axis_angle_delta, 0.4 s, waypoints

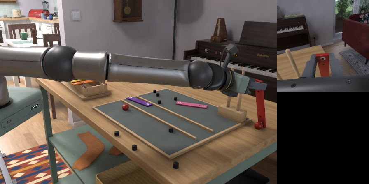R 937 138 955, 80 56 -23, 57 -82 0, 27. Base. Camera 776 -671 1186, -24 91 -32, 97 26 0

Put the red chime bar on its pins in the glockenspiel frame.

position: -1.6 -1.7 0.2; rotation: -0.14 0.22 0.97 7.1; gripper: 0.0
base: 0.0 0.0 0.0
